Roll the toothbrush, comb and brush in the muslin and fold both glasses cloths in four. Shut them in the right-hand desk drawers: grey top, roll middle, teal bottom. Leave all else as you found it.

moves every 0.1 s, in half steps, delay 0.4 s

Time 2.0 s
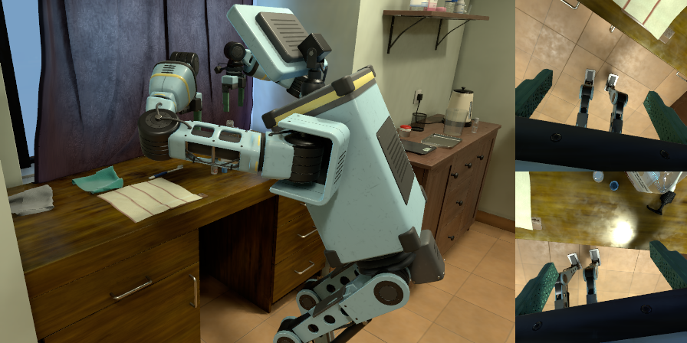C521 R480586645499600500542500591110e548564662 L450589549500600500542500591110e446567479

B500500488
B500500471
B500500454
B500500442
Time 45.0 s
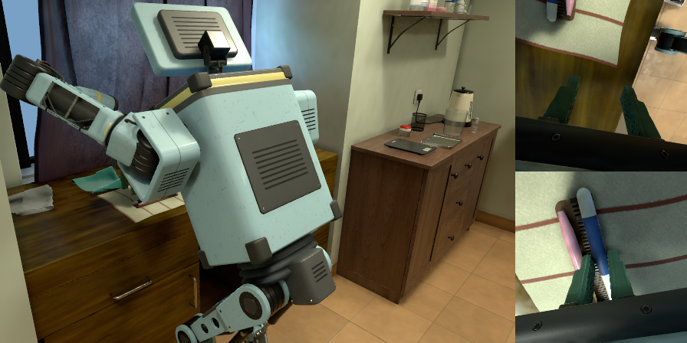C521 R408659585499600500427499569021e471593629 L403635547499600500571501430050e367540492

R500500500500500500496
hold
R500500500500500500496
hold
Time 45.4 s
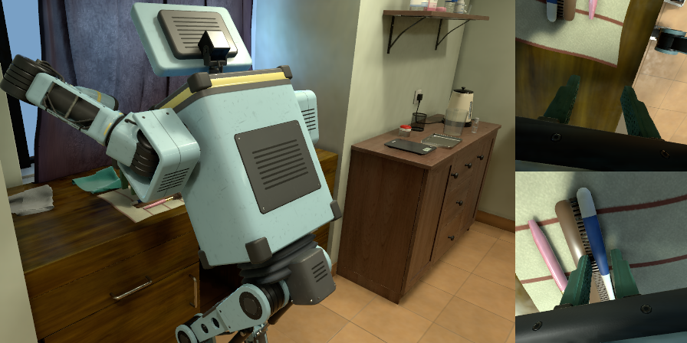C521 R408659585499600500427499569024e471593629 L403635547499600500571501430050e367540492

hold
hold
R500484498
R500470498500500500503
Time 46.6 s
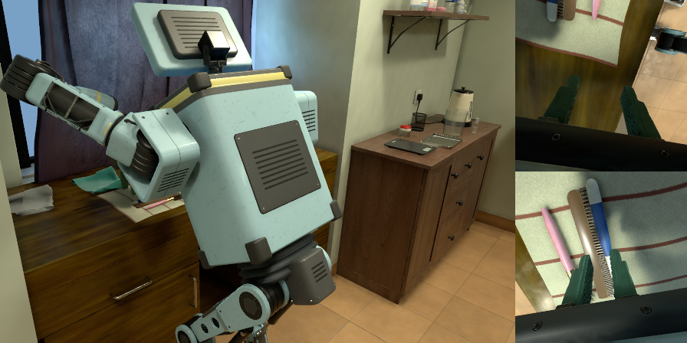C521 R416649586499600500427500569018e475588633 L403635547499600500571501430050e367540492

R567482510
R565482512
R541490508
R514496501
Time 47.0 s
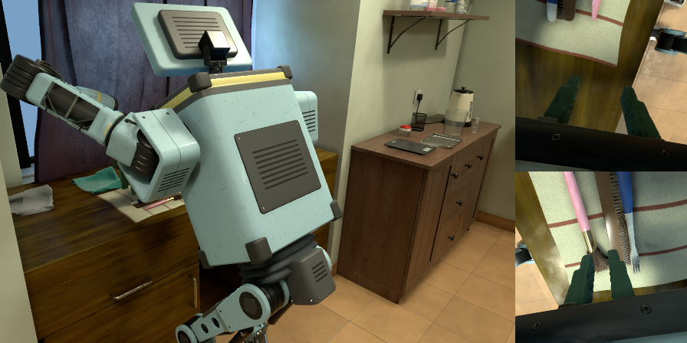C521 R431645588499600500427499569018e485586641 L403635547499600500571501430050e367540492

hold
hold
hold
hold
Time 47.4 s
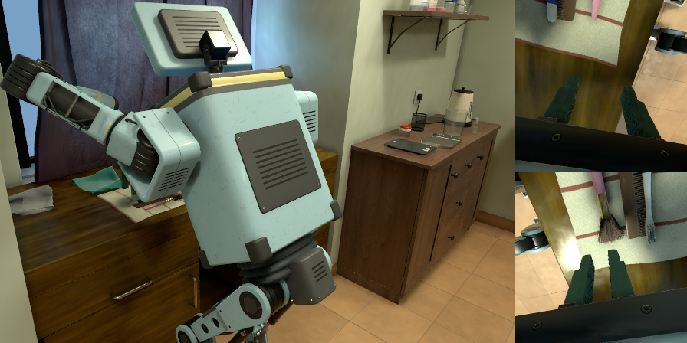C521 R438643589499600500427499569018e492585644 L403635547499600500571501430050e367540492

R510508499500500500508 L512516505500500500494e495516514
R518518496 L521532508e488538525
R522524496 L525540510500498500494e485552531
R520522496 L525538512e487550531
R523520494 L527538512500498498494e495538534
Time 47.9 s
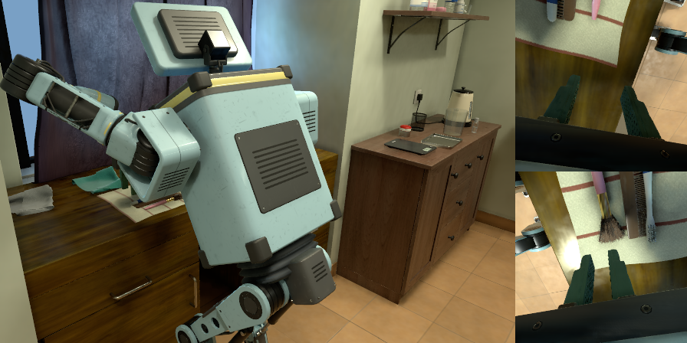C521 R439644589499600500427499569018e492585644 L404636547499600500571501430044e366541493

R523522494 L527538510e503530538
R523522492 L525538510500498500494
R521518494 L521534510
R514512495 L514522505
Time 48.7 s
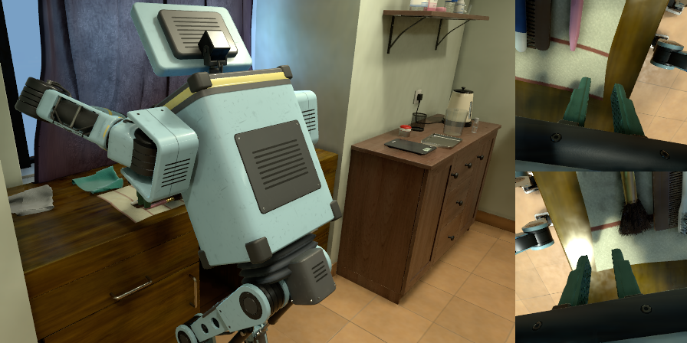C521 R447652587499600500427499569026e497591646 L414651552500600500573500431026e365556508

hold
L498500500
L496500500
hold
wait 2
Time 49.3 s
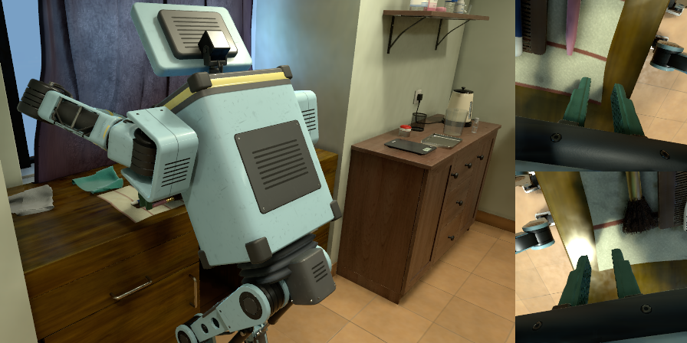C521 R448652587499600500427499569026e497591646 L414651552500600500573500431026e365556507

R500514500 L500514502
R500526500 L500528502
R500532500 L498534502
R498528502 L498530504
R500522500 L500522502
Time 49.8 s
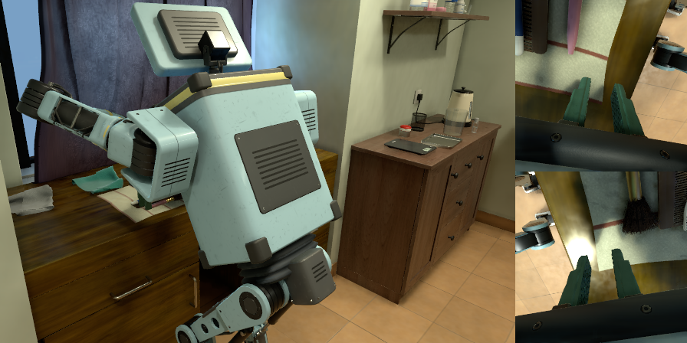C521 R447653587499600500427499569026e497591646 L413652552500600500573500431026e365557508

R500514500 L500516500
R500510502 L500512500
R498508502 L500510500
R500506500
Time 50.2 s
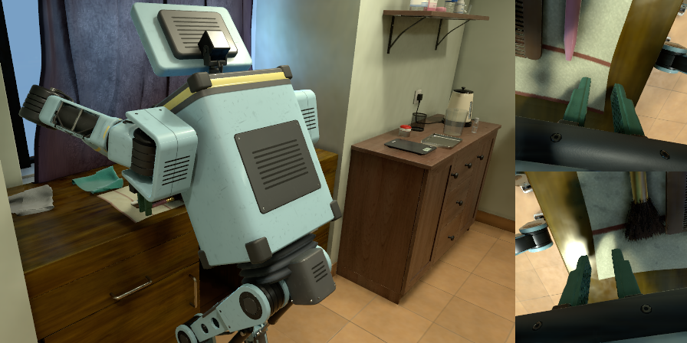C521 R447659587499600500427500569026e497595645 L413659552500600500573500431026e365561510

R500504500
hold
hold
R500504500500500500496 L500504500500500500496
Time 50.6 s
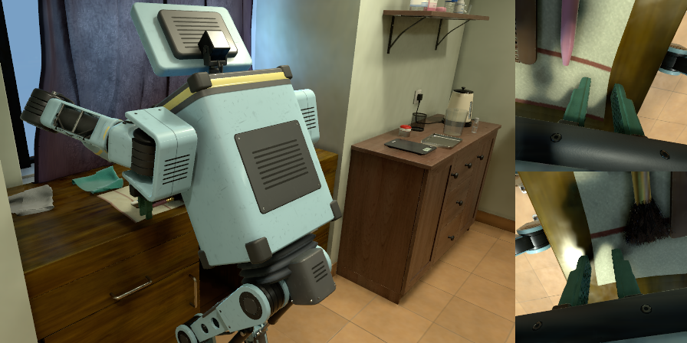C521 R447661587499600500427499569026e497595645 L413660552499600500573500431026e365562510

hold
R502504500498500498496 L500504498498500498496
hold
R502504500500500500496 L500504498500500500496
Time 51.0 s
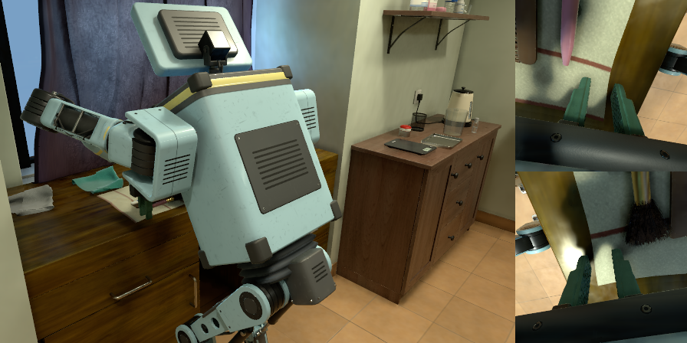C521 R447661587499600500427499569023e497595645 L413660552499600500573501431022e365562510

R502504500500500500500
R502504498500500498496 L500504498498500500496
hold
R500504500500500500497 L500504498498500500497
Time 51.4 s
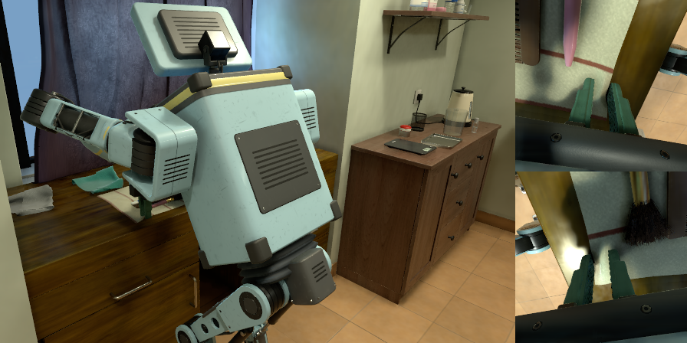C521 R447661587499600500427499569015e497595645 L413660552500600501573501431014e365563510

hold
R502504500498500500497 L500504498500500498497
hold
R502504500500500498500
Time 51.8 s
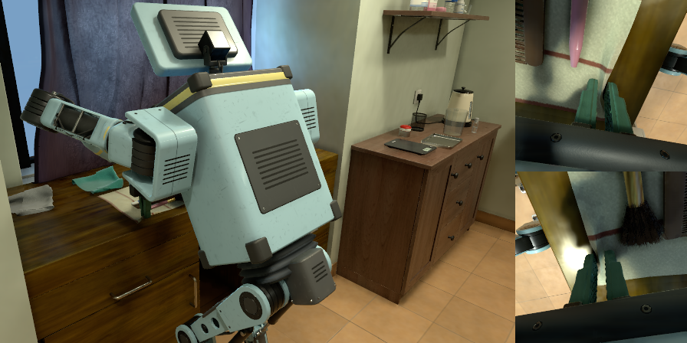C521 R447661587499600500427499569006e497595645 L413660552499600500573501431005e365562510

hold
hold
L500504498498500500505
hold
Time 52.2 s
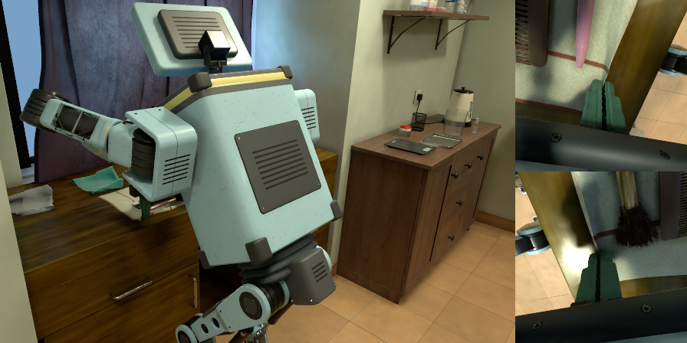C521 R447661587499600500427499569002e497595645 L413660552500600501573500431002e364563510

hold
L500504498500500500500
hold
hold
R500496500e498490502 L500494500e504490502
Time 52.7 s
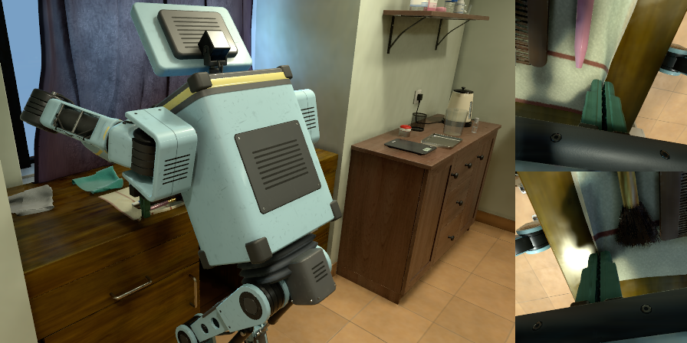C521 R447661587499600500427499569002e497595645 L413660552500600500573500431002e365563510

R500486500 L498486500
R498480500 L498480502
R498480500 L500480500
R498480500 L500478500
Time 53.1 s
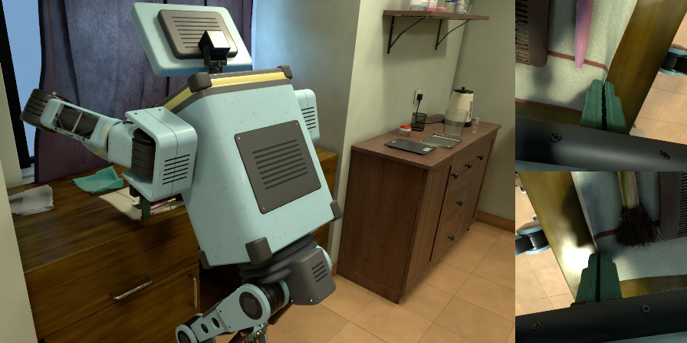C521 R447660587499600500427499569002e497595645 L413660552500600500573500431002e365562510

R498482500 L498480500
R500488500 L498488500
hold
hold
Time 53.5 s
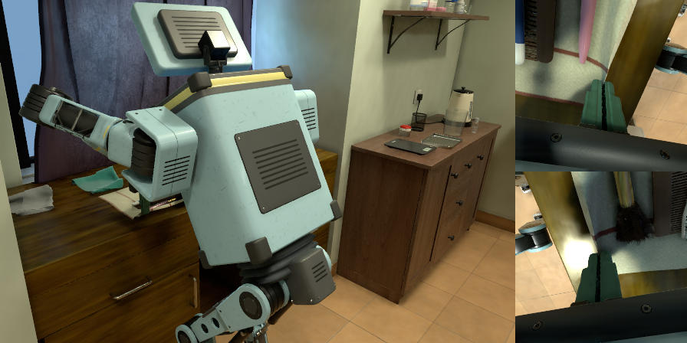C521 R447656587499600500427499569002e496592645 L413655552500600500573500431002e365559509

hold
hold
hold
R496490504 L498490504
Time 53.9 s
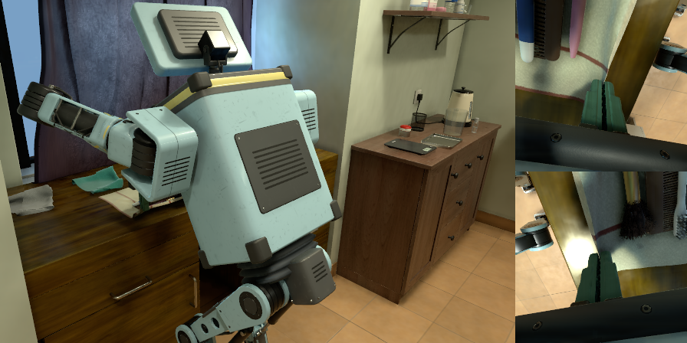C521 R447654587499600500427500569002e496591645 L413654553500600500573500431002e365558508

R491482509 L495480508
R489478511 L491478509
R489480511 L489480511
R487482513496500498500 L485482515496500498500
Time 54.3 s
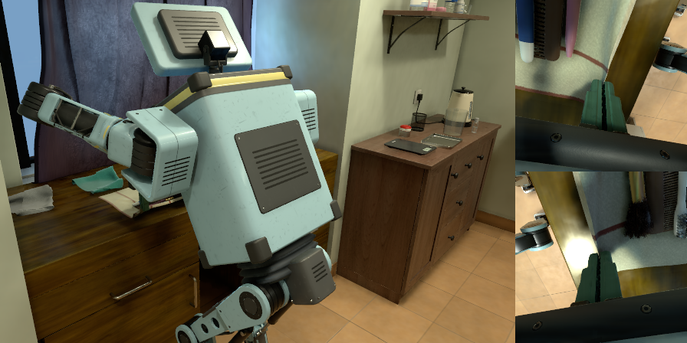C521 R446654587499600500427500569002e496591645 L412653553500600500573500431002e365557508

R485482515495500493500 L482484517495500493500
R482484517493500493500 L484484517495500493500
R482486517493500493500 L485484515495500493500
R482490519493500491500 L482488517493500491500e502500502
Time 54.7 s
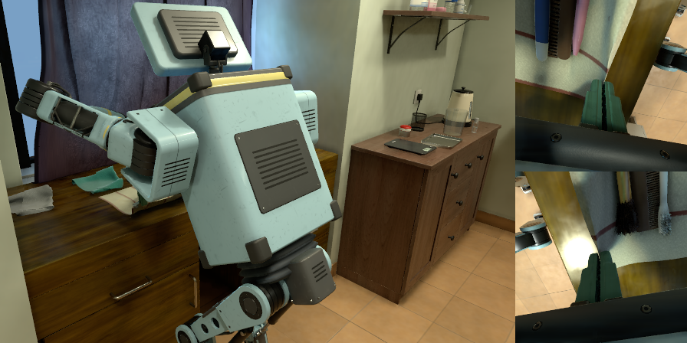C521 R444649590501600498427502569002e497588646 L410648556501600498573498431002e365555506

R480492518493500491500 L480492518491500491500
R480494518491500491500 L480494520489500491500
R480496520491500489500 L480496520489500489500
R478502520489500489500 L478502518491500489500
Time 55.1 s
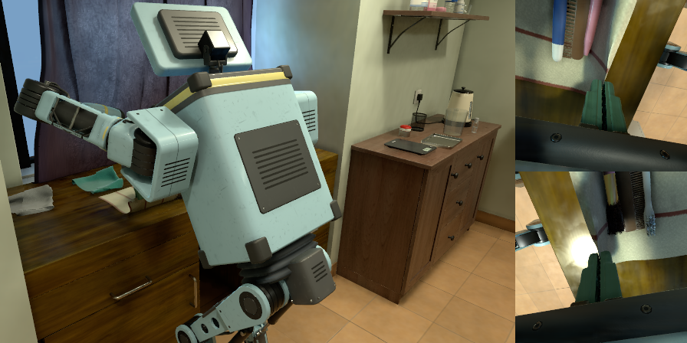C521 R440646594507600493428510568002e496587646 L406645559507600494572490432002e364555505

R476506520489500489500 L476508516491500489500
R478510520489500489500 L478510516489500489500
R480510520489500489500e481502490 L480510518489500489500
R482514519489500487500 L482514517489500489500
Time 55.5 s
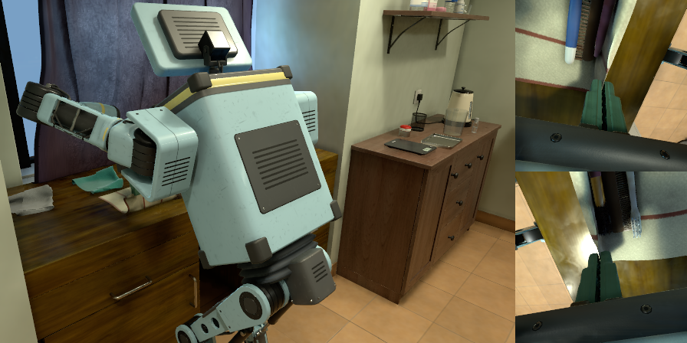C521 R436646597513598486429519567002e494587645 L402645563514598487571481432002e364558507

R485516515491500487500 L485518515489500489500
R487520511489500489500 L487520515489500487500
R489518513489500491500 L489518513489500489500
R493512507495500493500 L493512507
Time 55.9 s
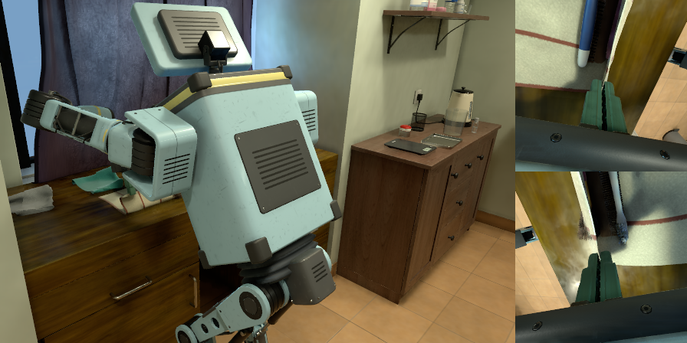C521 R431648602522595478431531565002e490589643 L398647567522595479569469434002e365564511

L498504504498500498500
hold
hold
R500500502
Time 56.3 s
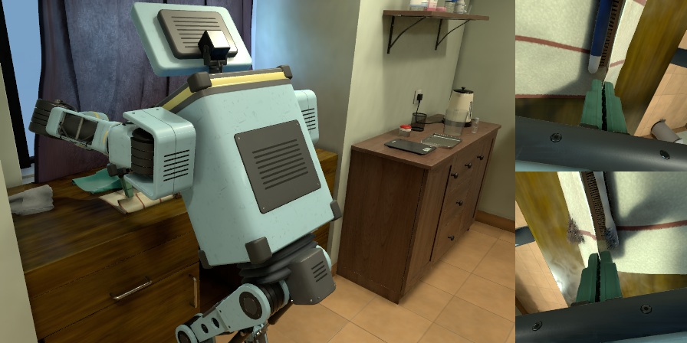C521 R429651604529591472433540563002e487592640 L395651569529591472566460437002e366570515

hold
hold
hold
hold
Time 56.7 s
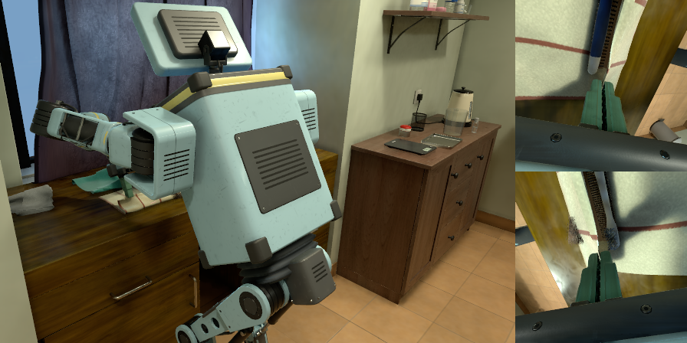C521 R429651604529592472433540563002e486592640 L395651569529591472566459437002e366570515

hold
hold
hold
R496502504494500495500 L496504504496500496500
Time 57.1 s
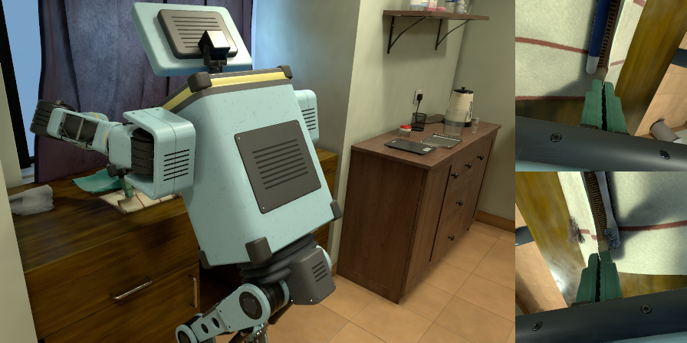C521 R429651604529592472433540563002e486592640 L395651569529591472566460437002e366570515

R493506507491500491500 L491508507491500491500
R491508509489500489500 L491510509489500489500
R489508511491500489500 L491508509491500491500
R491506509491500489500 L493506507491500491500e512514521
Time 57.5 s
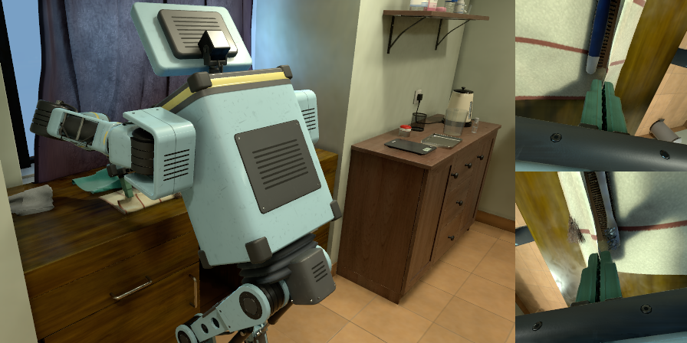C521 R429651604530591471434541562002e486592640 L395651570530591471566458437002e366571516

R493506509491500489500 L493506507491500489500e514516525
R493508509489500489500 L493510507489500487500
R491512509487500487500 L491514507485500487500
R489514509487500485500 L491514507485500487500
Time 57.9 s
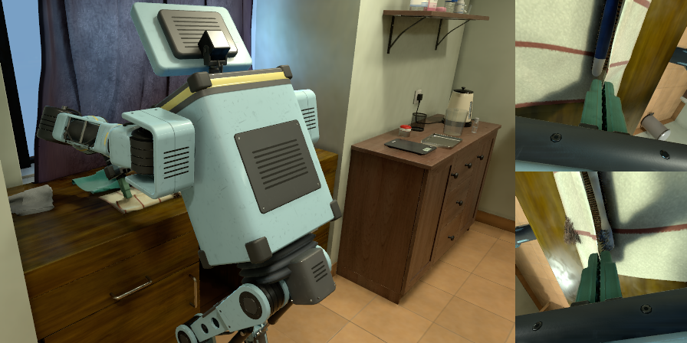C521 R427653606537586464438551559002e482594637 L393653571537586465562449441002e368575520

R491514507487500485500 L491512507487500487500
R496508504491500491500 L496508504491500491500
hold
L500500500500500500500
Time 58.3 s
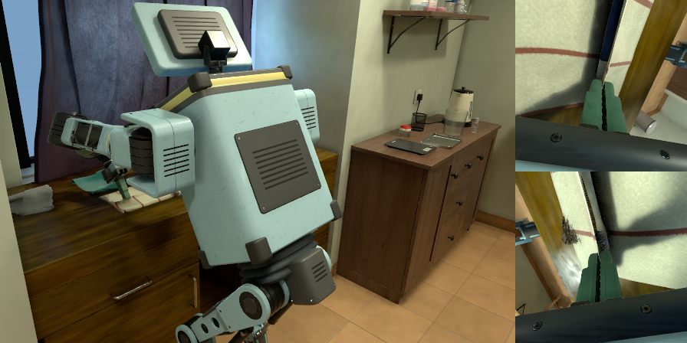C521 R425655608545578457443562554002e475597631 L391655573545578457557437446002e373582526

hold
hold
hold
hold
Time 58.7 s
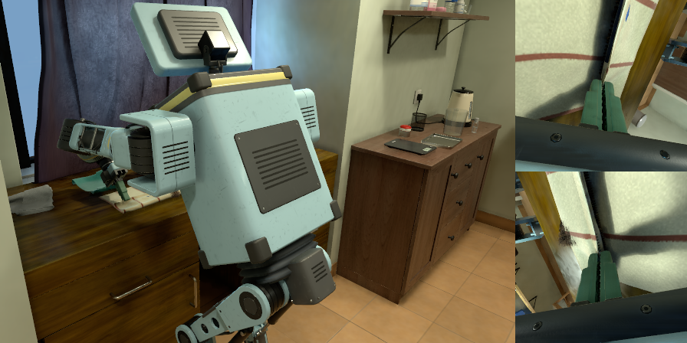C521 R424656609548575453446567551002e473598628 L391656574548574454554433449002e375585529

hold
hold
R500500500500500500512 L500500500500500500514
L500500500500500500512
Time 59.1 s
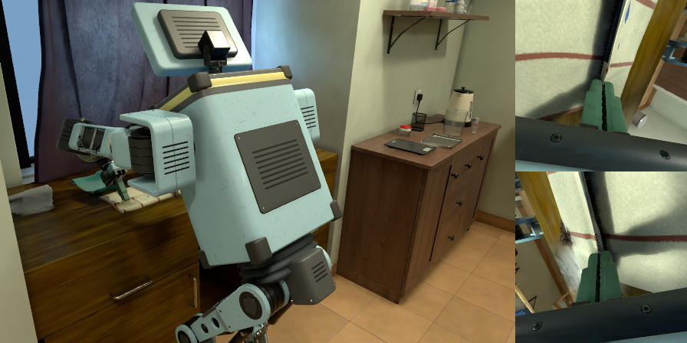C521 R424656609548575454446567551002e473598629 L391656574548574454554433449002e375585529

hold
hold
hold
hold
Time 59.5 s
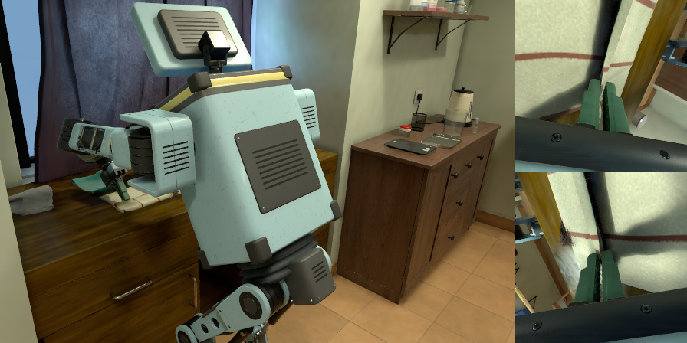C521 R424656609548575454446566551014e473598629 L391656574548575454554433449014e375585529

R493500505 L495500506
R489502511 L489500511
R485502513 L487500513
R487502513 L487500513
R487502513 L487502513
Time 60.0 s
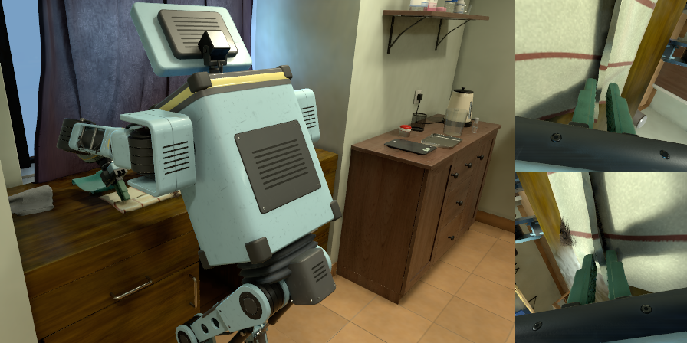C521 R424656609548575453446567551014e472598628 L390656574548575454554433449014e375585529

R487500513502500500500 L487500511
R487490509506500505500 L489490509504500504500
R491478507507500509500 L491478509507500509500
R493472507509500509500 L493472507509500511500
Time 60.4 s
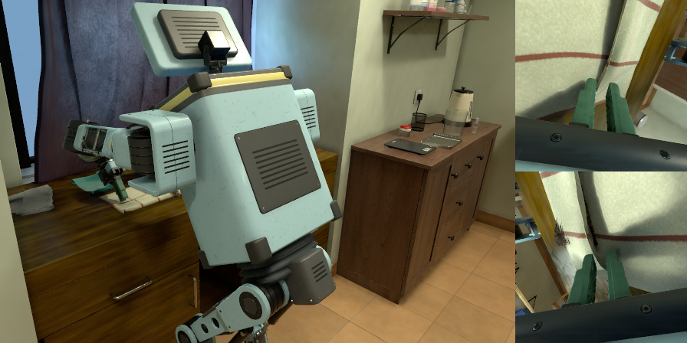C521 R420656612548575453446567551014e468598624 L387656577549574454554433449014e378587533

R497474506511500511500e520472528 L495474506511500511500e478458482
R503476494515500515500 L506474501515500515500e471448465
R510476481518500520500 L519476494520500522500e464440455
R514478473522500524500 L525478488522500524500e467436447
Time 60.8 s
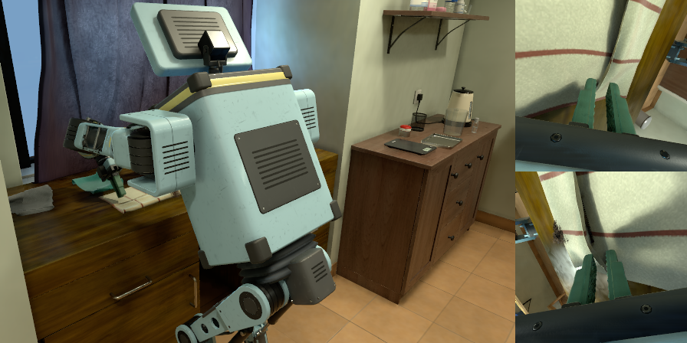C521 R419653614544579457443561554014e469595626 L385652579545579457557438446014e377584531

R514476473524500524500 L525478486522500524500e476436454
R514476473522500524500 L527478486522500522500
R514478473522500524500 L527476486524500522500
R516476475522500524500 L525476486524500524500
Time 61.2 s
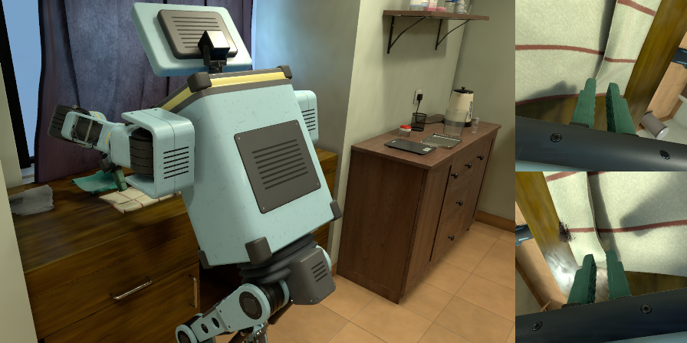C521 R420648611532589469435545561014e478589636 L388647578532589469565455439014e370571523

R516476475522500524500 L525474484522500524500
R514474475522500524500 L525474486522500524500
R514476475520500524500 L523476488522500522500e508448481
R509484485513500515500 L515484491515500513500
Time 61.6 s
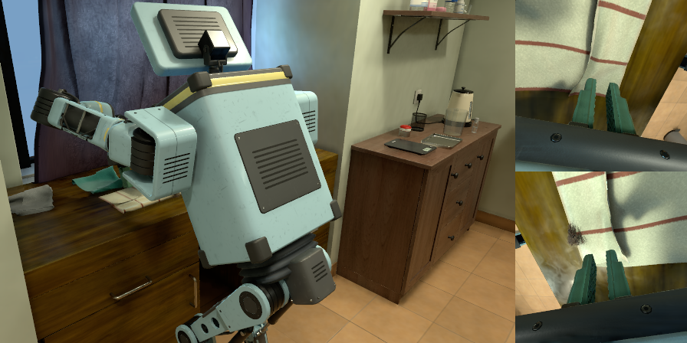C521 R423643605515598485429521567014e486584642 L394642575515598485571479433014e367559514

R503494494 L506494497
hold
hold
hold
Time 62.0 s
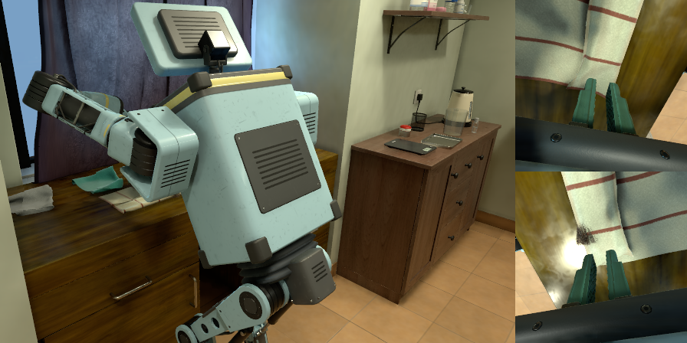C521 R426638601499600499428500569014e490580644 L399638572500600500573500432014e368549510

R502500500
hold
L502500500
hold
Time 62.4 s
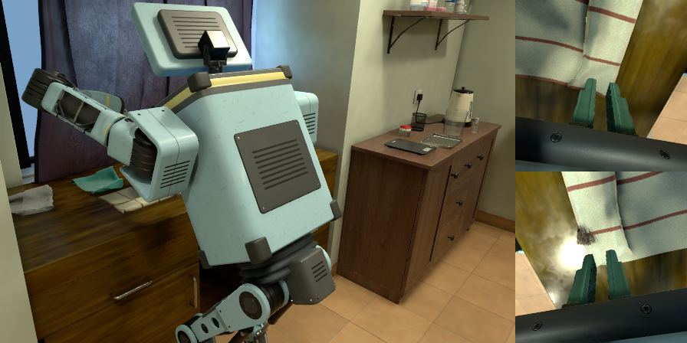C521 R426638601499600499428500569014e490580644 L399638572500600500573500432014e368550510

hold
hold
R495520493502500500540 L506522503500500502540
R491542489502500502540 L511542507502500502540
R491552485502500502540e485520491 L513552509502500502540
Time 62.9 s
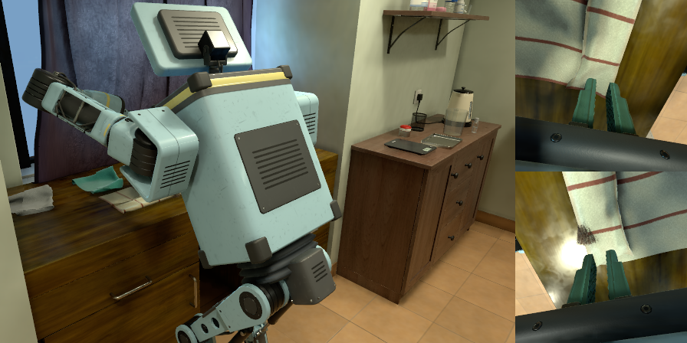C521 R426638601499600499427500569014e490580644 L399638572500600500573500432014e368550510

R491550485502500502540 L513550511502500502540
R491550485504500502540 L513550509502500502540
R493548485502500502527 L513548507504500502526e508520525
R497536492 L508536505
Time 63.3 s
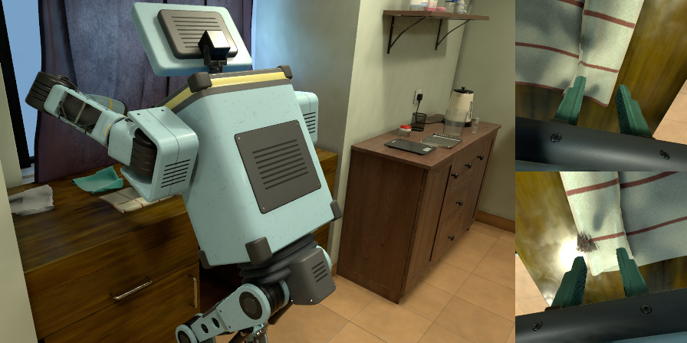C521 R425645599498600500427498569051e488583643 L401645574499600501573501432051e369553514

R500524496500500502500 L504524502
R500516500 L498518502
R500516500 L498518500
R500518500 L500518498
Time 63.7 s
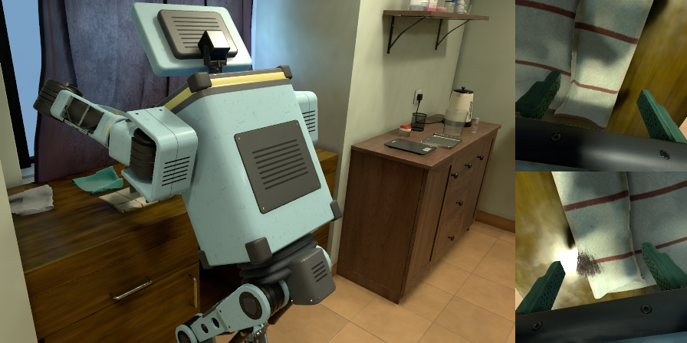C521 R423655596497600502427497569092e485588641 L404655575498600502573503432091e370558519

R500518500 L500516500
R500510502 L500508500
hold
hold
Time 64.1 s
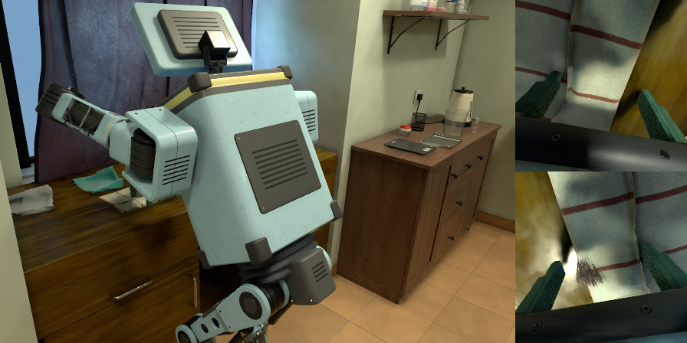C521 R423659596497600502427496569092e486590640 L403659575498600502573503432091e370561520

L500500500
hold
R500502500 L500502500
R500504500 L500504500
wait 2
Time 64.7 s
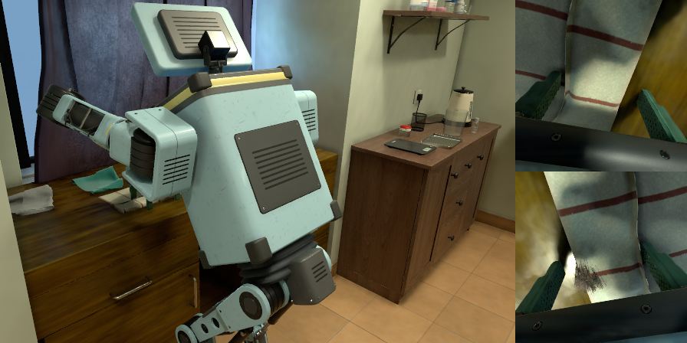C521 R423660596496600502427496569092e486591640 L403660575498600503573504432091e370561520

hold
hold
L498502500
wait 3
R500500500500500500497 L498502500500502502497
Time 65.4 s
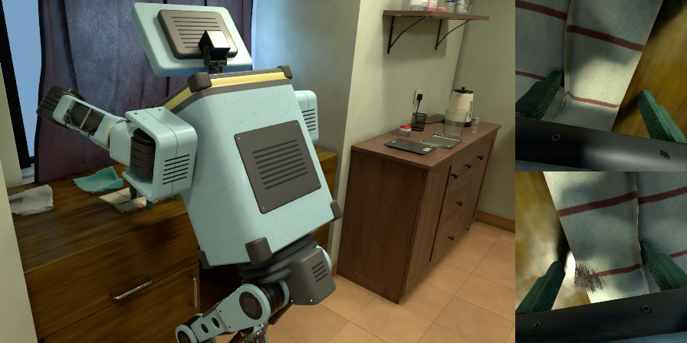C521 R423660596497600502427496569092e486591640 L403660575498600502573503432091e370562520

hold
R500500500500500500497 L498502500500500502497
hold
R500500500500500500497 L498502500502500500497
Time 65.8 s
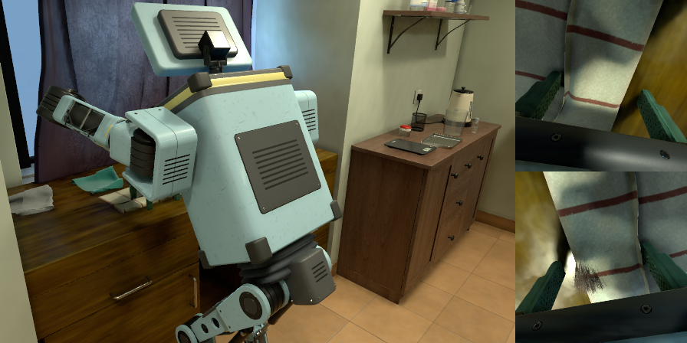C521 R423660596497600502427496569089e486591640 L403660575498600502573503431089e370562520

hold
R498500500500500500497 L498500502500500502497
hold
R500500500500500500497 L500502502500502500497
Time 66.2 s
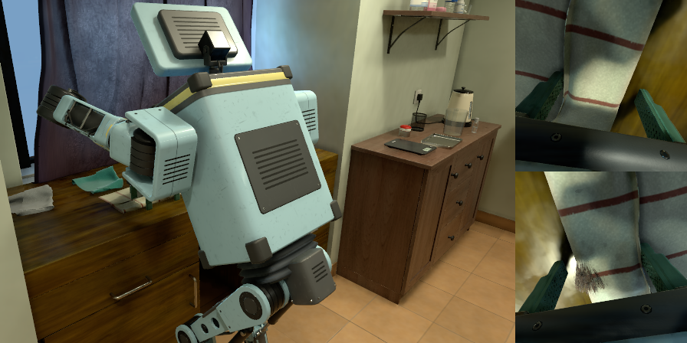C521 R424660596497600502427496569083e486591640 L403660575498600502573503432083e370562520

hold
R500500500500500500497 L500500500502500500497
hold
R500500500500500500497 L500502500500500500497
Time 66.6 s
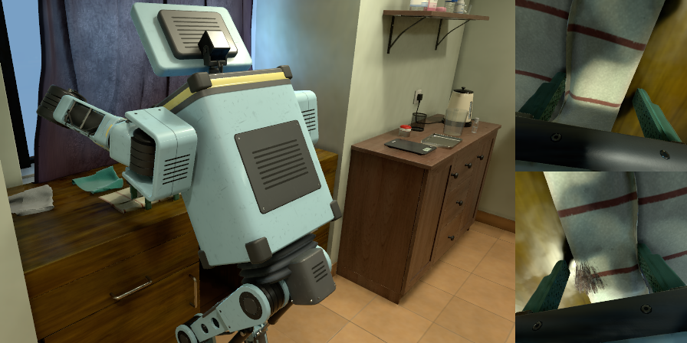C521 R423660596497600502427496569077e486591640 L403660575498600502572503431077e370562520

hold
R500502500500500500497 L500500500500500500497
hold
R500500500500500500497 L500500500500500500497
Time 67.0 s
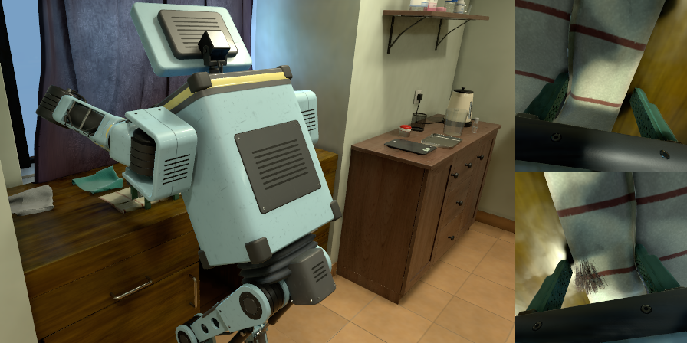C521 R423660596497600502427496569071e486591640 L403660575498600502573503431071e370562520

hold
R500500500500500500497 L500500500500500500497
hold
R500500500500500500497 L500500500500500500497
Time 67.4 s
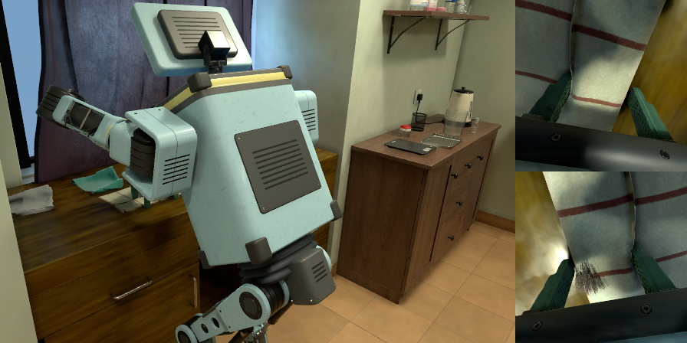C521 R423660596497600502427496569065e486591640 L403660575498600502573503431065e370562520

hold
R500500500500500500497 L500500500500500500497
hold
R500500500500500500497 L500500500500500500497
